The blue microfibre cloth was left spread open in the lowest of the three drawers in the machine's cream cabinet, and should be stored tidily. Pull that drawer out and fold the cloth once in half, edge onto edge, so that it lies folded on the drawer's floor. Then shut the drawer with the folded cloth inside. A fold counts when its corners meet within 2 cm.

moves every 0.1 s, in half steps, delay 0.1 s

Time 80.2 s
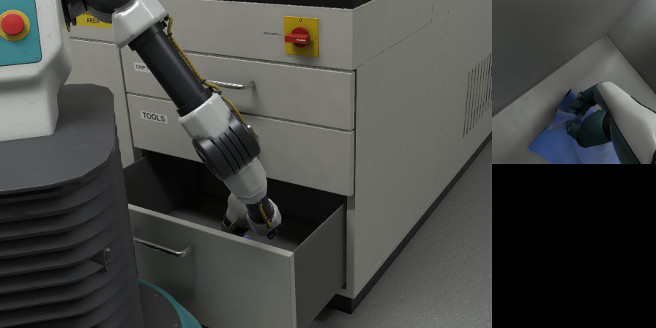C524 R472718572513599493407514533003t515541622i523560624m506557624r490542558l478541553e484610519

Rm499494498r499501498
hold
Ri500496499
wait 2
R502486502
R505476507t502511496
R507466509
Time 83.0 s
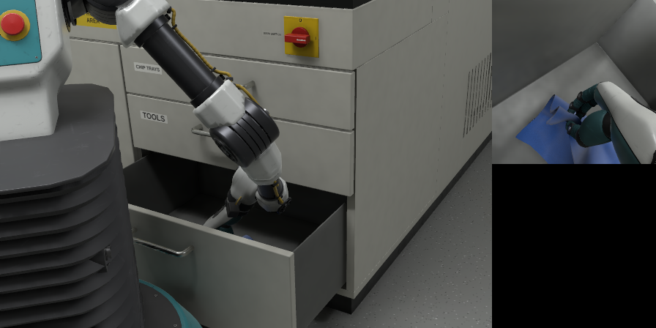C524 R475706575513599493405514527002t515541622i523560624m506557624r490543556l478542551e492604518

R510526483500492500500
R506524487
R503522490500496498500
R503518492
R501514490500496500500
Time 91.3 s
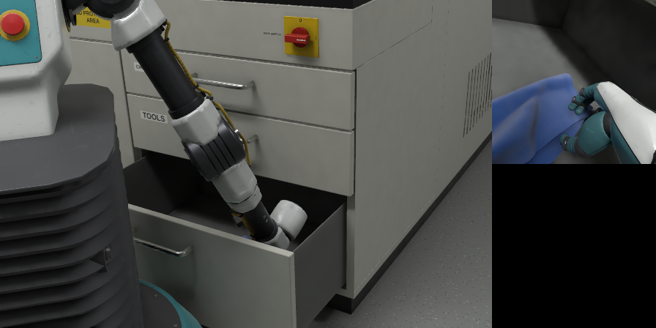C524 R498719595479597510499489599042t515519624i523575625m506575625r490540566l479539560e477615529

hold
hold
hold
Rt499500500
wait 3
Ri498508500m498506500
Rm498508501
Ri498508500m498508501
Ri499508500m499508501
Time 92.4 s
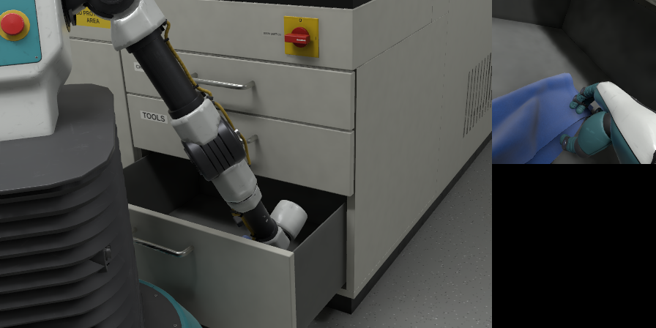C524 R498719595479597510499489599048t515519624i522582625m505581626r490540566l479539560e477615530

Ri500507500
Ri500506500m500506500
Ri500504500m500506500
Ri500503500m500506500
Ri500503500m500506499
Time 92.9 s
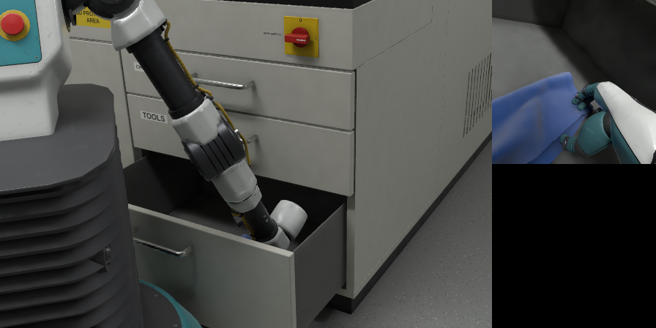C524 R498719595479597510499489599056t515519624i521592625m504589626r490540566l479539560e477615530

Rm500505499
hold
hold
hold
R500476500
R498454498
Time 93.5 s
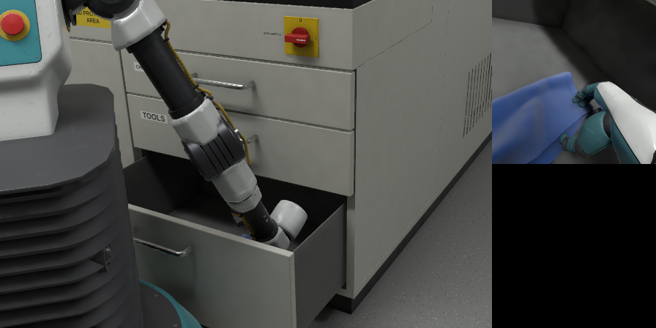C524 R498719595479597510499489599060t515519624i521594625m504594625r490540566l479539560e478614528

R492432485504490499500
R483424474508480499500
R475422462510472499500
R479446473508478501500
R488474484
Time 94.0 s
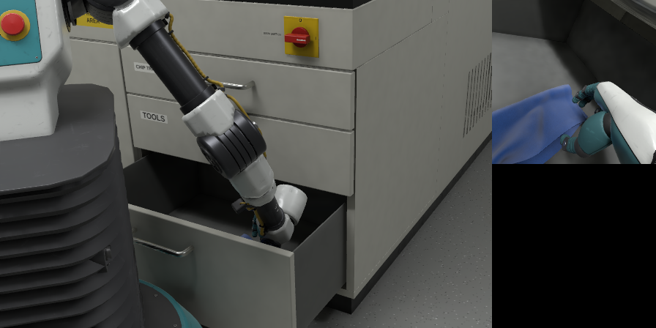C524 R495703590479597512486485598061t515518624i521594625m504595625r490540566l479539560e489604511

hold
R500496498
hold
hold
R494478487502490500500t500499500i503498500m502497500
R489462476504482501500t500502500i503489500m502488500
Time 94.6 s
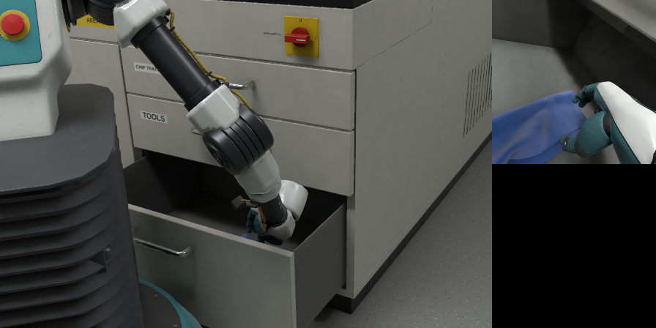C524 R494702589478597512484484597061t515518624i521594625m504595625r490540566l479539560e490603510

R485446464506472503500i502489500m502488500
R483444457507470505500i500489500m501488500
R485442450511466510500i500488500m500488500
R487442444513464512500t500501500i500488500m500488500
R490444442512464516500t500499500i500500499m499500500
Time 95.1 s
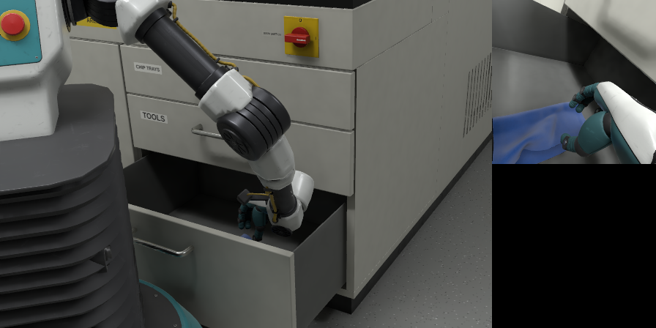C524 R490690580471595512462477590041t515520624i524576626m506576625r490540566l479539560e499591504

R490444440512464516500t501507499i499499499m500499499r500501498l500500499
R491448444512468516500t500503500i500497500m500497500r500501500l500501500
R493452449512472514500i500496500l500501500
R494460457511478512500i500496501r500500501l500500501
R494468467509482509500t500505499i500499500m500499499r500500499l500500499
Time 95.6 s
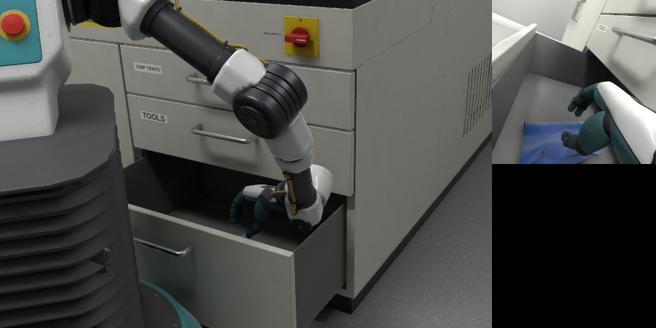C524 R488678567457590512443464574033t515524624i524571625m506571625r490541566l479540560e505582502

R497480479t500499500i500501500m500499500r500499500l500499500
R497490492502494502500t500499500i500499500
Rt500498501i500499500m500500501
hold
hold
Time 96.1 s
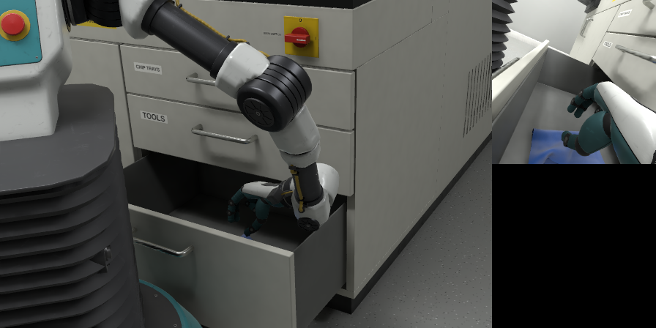C524 R487675564454588511440460569031t515524624i524570625m506570625r490540566l478539560e505581502

R496484487507504505500t500505500i500495500m500494500
R491472475515506510500t500506500
R487460464522510515500t500506500i500495500m500495500
R484456466526512516500t500503499i500499500m500498499
R485450464528516516500t501508498i500496499m500496498r500501498l501501498
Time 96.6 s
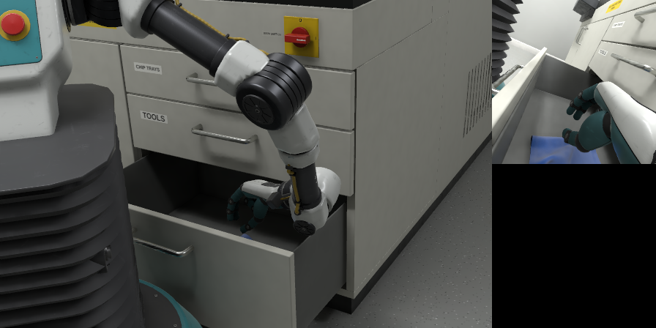C524 R485670559449583522446449567020t515530625i524565625m506564626r490540566l478539560e505578497

R485448464530518516500t500502499i500499499m500498499r500501500l501500500
R481446461530522516500t500506498i500497499m500496499r500501498l500500499
R475448458528526516500t501509497i499495499m500495498r500500497l500500497
R472452456524530513500l501500497
R468458451522532513500t499493503i500502502m500504502r500500502l500500502
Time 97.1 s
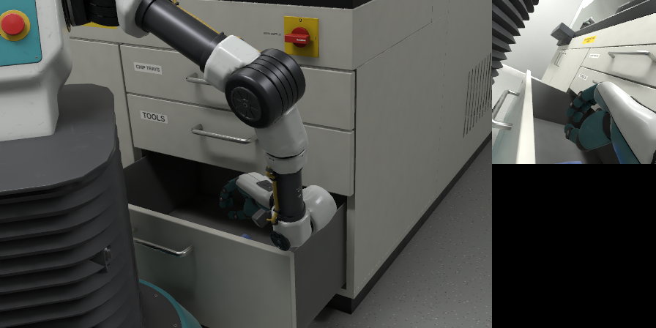C524 R481658551446568549465428560004t516540621i523559624m506558623r490541563l479539557e499573485

R468468451519534511500i501505502r500500502l500500502
R466478451515536508500i501504501r500500502l500500502
R466490453511538506500r500500501l500500501
R466498455507540505500t500499500
R465510459504540503500
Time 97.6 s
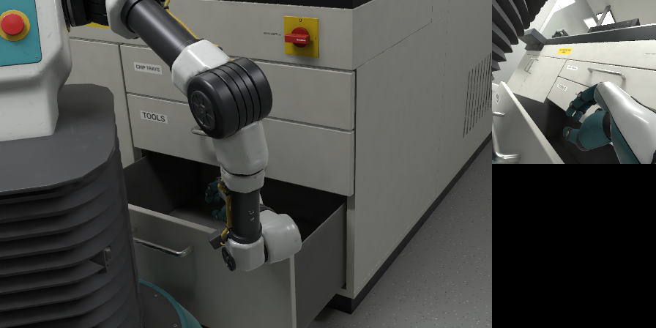C524 R474652541460556572488419557017t515531625i524563625m506563625r490540566l479539559e482573469

R465520461502540502500
R461542458500532500500
R463562459500522500500
R484572484
R510566517
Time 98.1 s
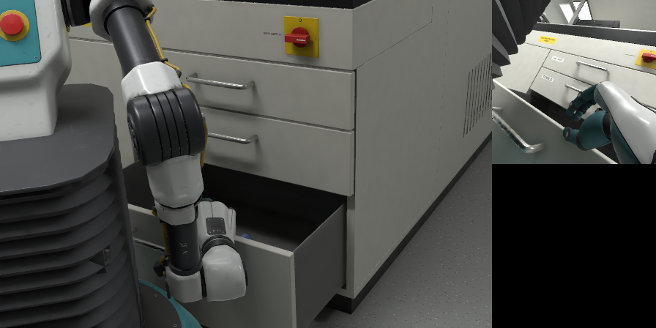C524 R466662532480555581504418557017t515531625i524563625m506563625r490540566l478539560e462583465

R537542555
R554518578
R564502595m500505502
R566498598m500505502
R564496597
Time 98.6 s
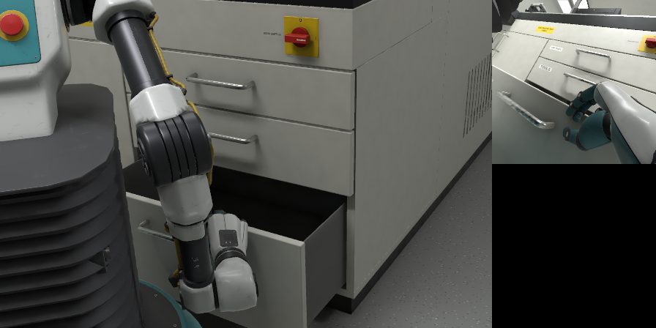C524 R476669546480555581504418557016t515531625i524563625m507561624r490540566l478539560e471591474

R562496595m499505502
R562496595
R562496595
R561496591m500505502
R557496584m500505502
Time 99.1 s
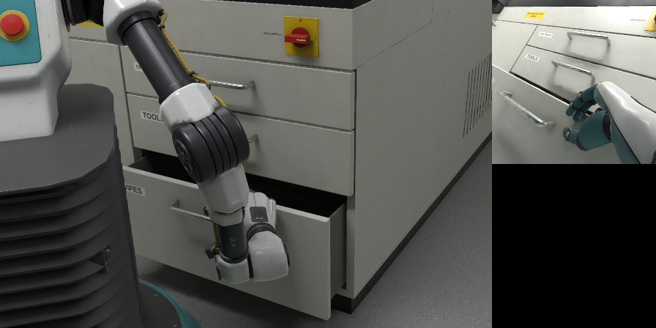C524 R491669568479555581504418557017t515531625i524563625m506562625r490540566l478539560e483595487

R549494573m500505502
R542494564
R532494551
R525496538m500505501
R513496522m500505501
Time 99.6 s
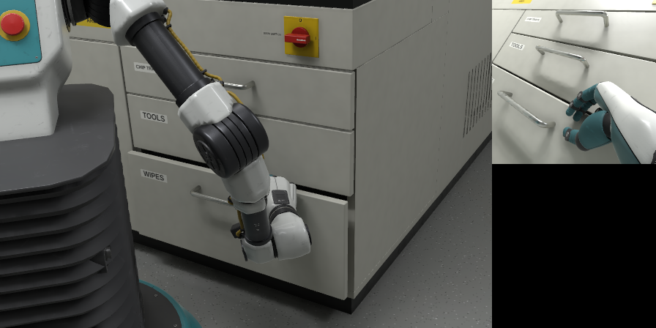C524 R501669583480555581504418557017t515531625i524563625m506563625r490540566l478539560e488598496

Rm500505501
hold
hold
R502494502
R503494506
R505494509
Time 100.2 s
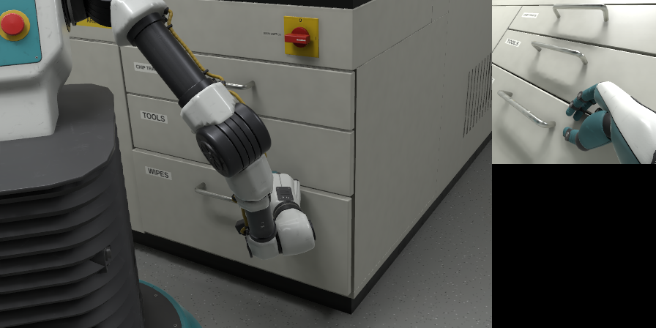C524 R502670584480555581504418557018t515531625i524563625m506563625r490540566l478539560e488598497

R505494511
R505496509m500505502
R507496509
R507494509
R507494511m500504502
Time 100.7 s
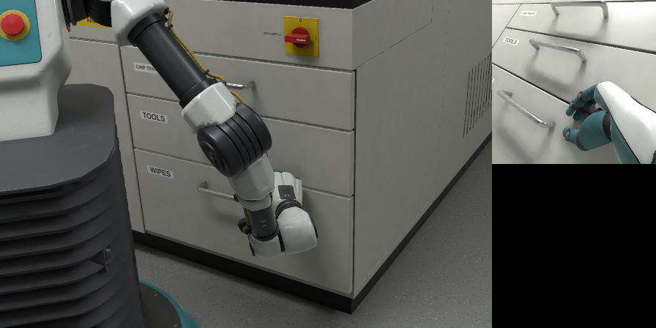C524 R503669586480555581504418557017t515531625i524563625m507563625r490540566l478539560e488599499

R498496500
hold
Rm499507503
Rm499505502
hold
hold
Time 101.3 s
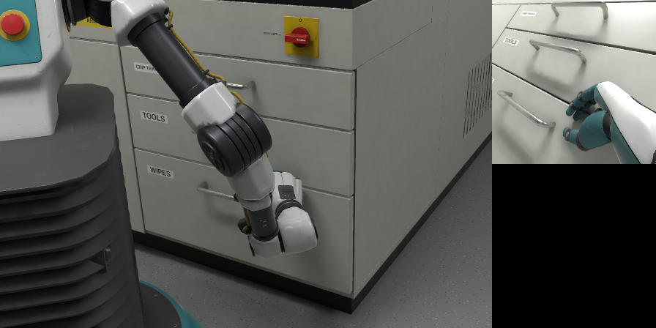C524 R503669586480555581504418557018t515531625i524563625m506564626r490540566l478539560e488599498

R488490482t500492500i500507500m499513501
R475484464t500485500i500515500m499522500
R463476445i500513500m500518499
R459468442m501504499
R461464442m501496499
R465462447m501495499
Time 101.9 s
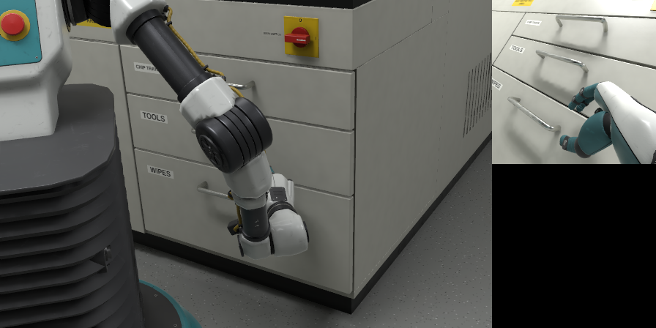C524 R497666578480556581504418557049t515517625i524577625m506583626r490540566l478539560e489593490

R470466454
R475470462
R483480478m500499500
hold
hold
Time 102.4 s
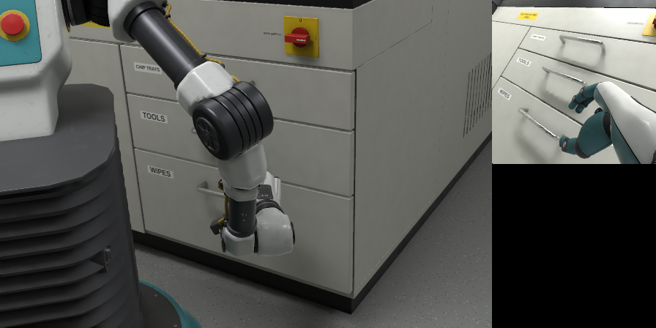C524 R491659567480556581504418557047t515516625i524578625m507578625r490540566l478539560e489584481

hold
R500496500
hold
hold
hold
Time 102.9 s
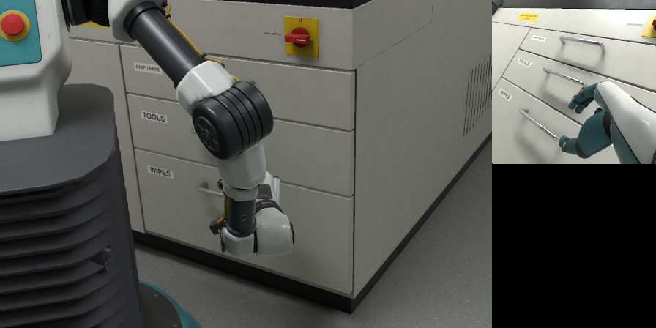C524 R491659568480555581504418557047t515516625i524578625m507578625r490540566l478539560e489584481

hold
hold
hold
hold
hold
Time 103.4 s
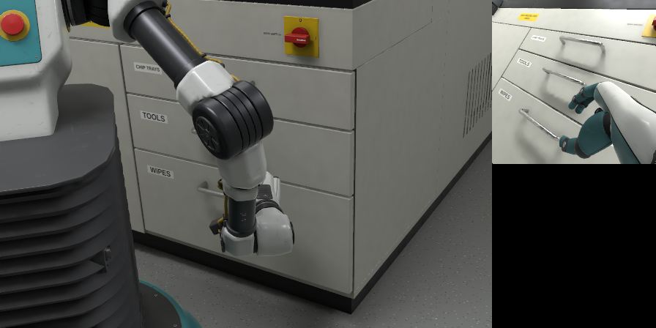C524 R491659568480555581504418557047t515516625i524578625m507578625r490540566l478539560e489584481

done
